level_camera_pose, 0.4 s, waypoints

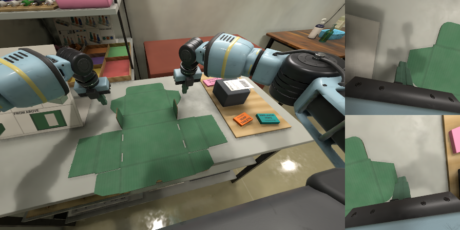R 59 384 504, -4 98 21, 98 0 21, 0. L -309 385 423, -5 98 20, 98 0 22, 0. Base. Head -13 48. Camera 423, 0 75 67, 100 0 0
R515596376496598521598500521000 L423596356495598520598500522000 B500500500 E500500

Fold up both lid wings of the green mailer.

R513602377495598520597500523000 L425603356495598520598500522000
